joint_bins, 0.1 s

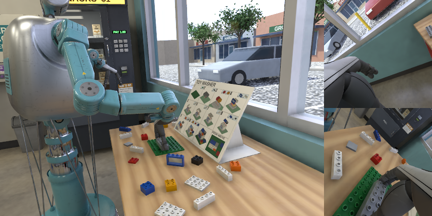R joints -14 40 22 88 81 -79 -88, 295 -452 29, 1 -3 -100, 44 90 -2, 91, tips 15 -6 125, 21 99 125, 4 100 125. L joints 18 -6 -27 137 -18 -115 15, 396 104 243, 0 0 -100, -100 0 0, 96, tips 15 12 123, 21 -106 124, 4 -106 125. Torso joints 319. Base. Camera -250 -1079 385, 65 72 -24, 73 -68 -7

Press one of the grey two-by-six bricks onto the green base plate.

127 128 129 130 128 128 129 207 127 118 126 128 135 127 128 132 128 128 128 128 128 128 128 128 255 128 128 128 128 128 128 128 128 128 128 128 128 128
